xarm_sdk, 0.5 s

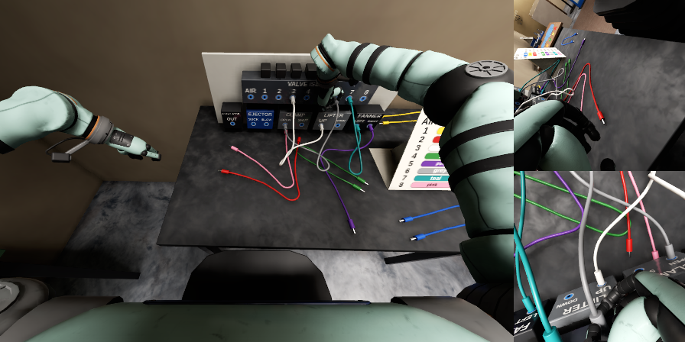R 647 -282 174, 37 -81 -46, -5 47 -88, 5, tips 14 27 90, 15 51 92, 6 38 53. L 409 313 153, 23 7 -97, 6 99 9, 14, tips 14 -20 90, 14 -58 91, 5 -36 62. Base. Head 0 52. Camera 112 2 548, 54 0 -84, 0 -100 0
right.set_servo_cartesian([647.4, -282.1, 174.0, -117.5, 7.6, -159.3])
right.set_gripper_position(51)
right.move_thumb(13.9, 27.1, 90.3)
right.move_index(14.9, 50.8, 92.0)
right.move_middle(5.7, 38.4, 52.8)
left.set_servo_cartesian([409.0, 312.7, 152.8, 174.9, 12.7, 175.2])
left.set_gripper_position(151)
left.move_thumb(14.1, -20.5, 90.5)
left.move_index(14.3, -58.4, 91.4)
left.move_middle(5.4, -36.3, 62.2)
base.move(0.0, 0.0, 0.0)
head.move(0.1, 52.0)

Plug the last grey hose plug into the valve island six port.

right.set_servo_cartesian([630.3, -259.5, 187.3, -117.7, 7.8, -159.3])
right.set_gripper_position(133)
right.move_thumb(13.9, 21.6, 90.4)
right.move_index(14.0, 56.9, 90.9)
right.move_middle(5.8, 36.2, 59.1)
left.set_servo_cartesian([458.4, 242.9, 127.9, 176.2, 17.6, 195.1])
left.move_thumb(14.2, -20.1, 90.5)
left.move_index(14.3, -58.3, 91.4)
left.move_middle(5.5, -36.4, 62.0)
base.move(0.1, 0.0, 0.0)
